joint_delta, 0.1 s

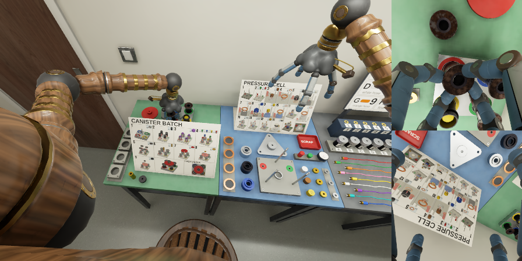R joints 35 74 -63 89 72 -115 -44, 748 -217 1237, 0 0 -100, 0 100 0, 195, tips 0 -110 179, 109 0 179, 0 109 179, -109 0 179. L joints 54 77 -111 95 63 -76 -65, 692 370 929, 9 20 -98, 40 89 22, 33, tips 0 24 170, 23 -17 173, -14 -28 175, -34 5 179. Torso joints 481. Base. Camera 100 19 1715, 55 18 -82, 31 -95 0

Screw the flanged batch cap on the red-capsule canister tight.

R498501500496500500499500t500500500i500500500m500500500r500500500 L505494489483512534432485t500488498i480516488m514529485r534495480 T499 B500500500
